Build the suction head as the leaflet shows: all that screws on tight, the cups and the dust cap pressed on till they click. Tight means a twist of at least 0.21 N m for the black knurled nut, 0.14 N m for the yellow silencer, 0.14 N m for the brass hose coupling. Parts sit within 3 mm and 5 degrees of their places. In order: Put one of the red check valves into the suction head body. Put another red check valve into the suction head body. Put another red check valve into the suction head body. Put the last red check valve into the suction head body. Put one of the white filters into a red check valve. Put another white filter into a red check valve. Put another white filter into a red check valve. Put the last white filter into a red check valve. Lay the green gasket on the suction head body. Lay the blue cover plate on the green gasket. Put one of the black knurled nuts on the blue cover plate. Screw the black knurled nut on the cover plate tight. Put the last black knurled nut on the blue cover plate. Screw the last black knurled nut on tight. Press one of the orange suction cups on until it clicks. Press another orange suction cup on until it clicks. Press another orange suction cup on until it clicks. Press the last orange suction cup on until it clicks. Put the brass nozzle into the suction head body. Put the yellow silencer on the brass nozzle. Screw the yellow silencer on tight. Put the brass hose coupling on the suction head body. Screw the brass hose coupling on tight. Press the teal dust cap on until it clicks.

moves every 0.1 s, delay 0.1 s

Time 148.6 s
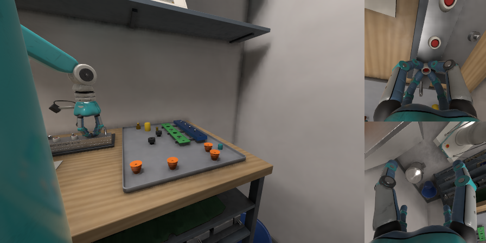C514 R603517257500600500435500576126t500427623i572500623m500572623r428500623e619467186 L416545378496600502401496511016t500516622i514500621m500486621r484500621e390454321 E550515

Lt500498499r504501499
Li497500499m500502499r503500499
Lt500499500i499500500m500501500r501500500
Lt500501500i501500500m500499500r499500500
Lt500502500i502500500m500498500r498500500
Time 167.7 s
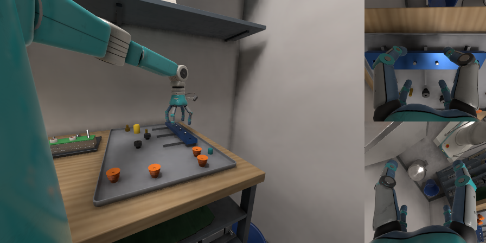C514 R603516257500600500435500576126t500427623i572500623m500572623r428500623e619466187 L498541413500600500593500463093t500553623i554500623m500446623r446500623e454471357 E550515

L499498499
hold
L499502499t500496500i497500500m500503500r504500500
L499509498t500490500i489500500m500511500r512500500
L500514498t500496500i496500500m500504500r504500500
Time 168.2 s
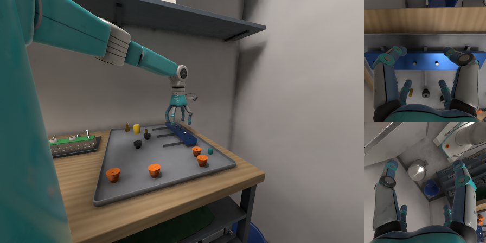C514 R603517257500600500435500576126t500427623i572500623m500572623r428500623e619467187 L498542412500600500593500463092t500553623i553500623m500447623r447500623e454472357 E550515

L500516498t500492500i489500500m500511500r511500500
L500514498t500504500i504500500m500496500r496500500
L499511499
L499506500m500494500
L499502499
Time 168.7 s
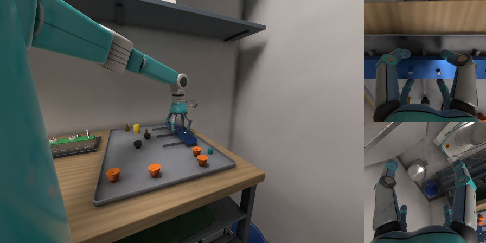C514 R603517257500600500435500576126t500427623i572500623m500572623r428500623e619467187 L498550412500600500593500463083t500548623i548500623m500452623r453500623e455476357 E550515

hold
hold
Lt500495500i496500500m500504500r505500500
Lt500487500i488500500m500512500r512500500
Lr512500500
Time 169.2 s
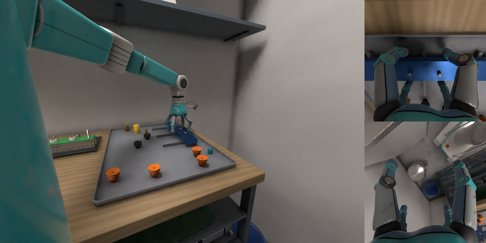C514 R603517257500600500435500576126t500427623i572500623m500572623r428500623e619467187 L498551412500600500593500463086t500549623i550500623m500450623r451500623e455476357 E550515

Lt500499500i498500500m500502500r502500500
L499498500t500493499i489500498m500512498r513500498
Lt500481495i473500492m500528492r529500492
Lt500471489i460500483m500540483r541500483
Li462500484m500538484
